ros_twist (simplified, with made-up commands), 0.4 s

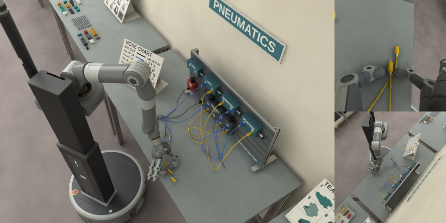R 10 -562 11, -36 -60 -71, -91 39 13, 23, tips 0 -24 158, 30 125 157, 0 22 160, -30 125 157. Base. Camera -719 -960 1515, 57 31 -76, 46 -89 -2

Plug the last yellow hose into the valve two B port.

twist: {linear: {x: -0.002, y: 0.002, z: -0.006}, angular: {x: 0.00, y: 0.00, z: 0.00}}
gripper: {position: 0.022}
thumb: {thumb_x: 0.000, thumb_y: 0.000, thumb_z: 0.000}
index: {index_x: 0.000, index_y: 0.000, index_z: 0.000}
middle: {middle_x: 0.000, middle_y: 0.000, middle_z: 0.000}
ring: {ring_x: 0.000, ring_y: 0.000, ring_z: 0.000}
cmd_vel: {linear: {x: 0.000, y: 0.000}, angular: {z: 0.000}}
